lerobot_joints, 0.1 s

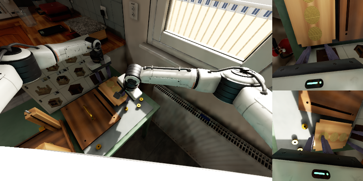R joints 76 5 -96 84 66 -66 124, 471 105 34, 21 24 -95, 62 72 32, 33. L joints 82 26 -101 47 -85 74 -109, 610 270 21, 0 -1 -100, -76 65 0, 61. Torso joints 401. Base. Head 6 53. Camera 144 7 542, 60 6 -80, 10 -99 0
{"right_j1.pos": 75.8, "right_j2.pos": 4.7, "right_j3.pos": -95.8, "right_j4.pos": 83.6, "right_j5.pos": 66.2, "right_j6.pos": -66.0, "right_j7.pos": 124.3, "right_grip.pos": 26, "left_j1.pos": 81.9, "left_j2.pos": 25.8, "left_j3.pos": -101.4, "left_j4.pos": 47.1, "left_j5.pos": -84.8, "left_j6.pos": 74.2, "left_j7.pos": -109.2, "left_grip.pos": 48, "t1.pos": 400.6, "forward.pos": 0.0, "left.pos": 0.0, "turn_left.pos": 0.0, "pan.pos": 5.7, "tilt.pos": 52.7}

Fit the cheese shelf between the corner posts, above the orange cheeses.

{"right_j1.pos": 76.0, "right_j2.pos": 3.8, "right_j3.pos": -95.2, "right_j4.pos": 82.2, "right_j5.pos": 65.8, "right_j6.pos": -65.1, "right_j7.pos": 123.8, "right_grip.pos": 23, "left_j1.pos": 81.7, "left_j2.pos": 25.6, "left_j3.pos": -101.2, "left_j4.pos": 47.3, "left_j5.pos": -83.9, "left_j6.pos": 74.6, "left_j7.pos": -109.3, "left_grip.pos": 48, "t1.pos": 400.6, "forward.pos": -0.1, "left.pos": 0.0, "turn_left.pos": 0.0, "pan.pos": 5.7, "tilt.pos": 52.7}
